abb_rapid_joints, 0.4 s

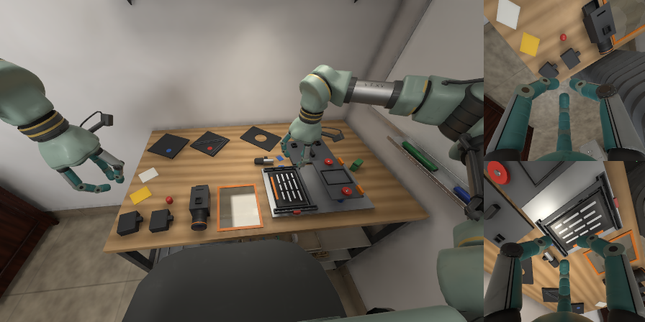R joints 102 43 -103 100 -113 101 87, 509 -236 922, 0 0 -100, -45 89 0, 45, tips 0 -31 147, 26 15 146, -26 15 146. L joints 108 65 -93 119 -106 109 -70, 403 285 997, 0 -18 -98, 0 -98 18, 20, tips 0 18 147, 16 -9 147, -15 -9 147. Torso joints 304. Base. Head -6 46. Camera 106 -8 1340, 69 -7 -72, -10 -100 0
T_ROB_R: MoveAbsJ [102.5,43.3,-102.9,99.5,-113.1,101.3,86.8], vmax, fine, tool0;
T_ROB_R: g_MoveTo 45.1;
T_ROB_R: Set_thumb [0.0,-30.9,146.7];
T_ROB_R: Set_index [26.3,15.0,146.5];
T_ROB_R: Set_middle [-26.3,15.4,146.5];
T_ROB_L: MoveAbsJ [108.5,64.6,-92.9,118.7,-105.9,108.8,-69.6], vmax, fine, tool0;
T_ROB_L: g_MoveTo 19.9;
T_ROB_L: Set_thumb [0.0,18.0,146.8];
T_ROB_L: Set_index [15.8,-9.0,146.9];
T_ROB_L: Set_middle [-15.3,-9.1,146.6];
Set_torso [304.0];
Set_base [0.0,0.0,0.0];
Set_head [-5.7,45.8];

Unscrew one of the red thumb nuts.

T_ROB_R: MoveAbsJ [101.6,51.9,-104.7,90.8,-114.9,101.6,87.8], vmax, fine, tool0;
T_ROB_R: g_MoveTo 45.7;
T_ROB_R: Set_thumb [0.0,-30.9,146.9];
T_ROB_R: Set_index [27.0,15.3,146.6];
T_ROB_R: Set_middle [-26.9,15.9,146.6];
T_ROB_L: g_MoveTo 19.6;
T_ROB_L: Set_index [15.4,-8.6,147.1];
T_ROB_L: Set_middle [-15.6,-8.5,146.7];
Set_base [0.0,0.1,0.0];
Set_head [-5.7,45.6];
